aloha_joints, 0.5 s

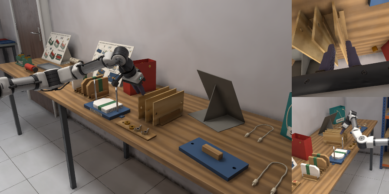R joints 0 82 67 83 -50 -96 -58, 805 -392 149, 50 -14 -86, 26 96 -1, 25. Torso joints 556. Base. Camera -130 -950 550, 81 46 -37, 49 -87 -1
[0.005, 1.423, 1.174, 1.451, -0.880, -1.668, -1.007, 0.22, 0.556, 0.000, 0.000, 0.000]

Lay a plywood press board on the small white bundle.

[-0.015, 1.384, 1.221, 1.484, -0.846, -1.625, -1.039, 0.22, 0.555, 0.000, 0.000, 0.000]
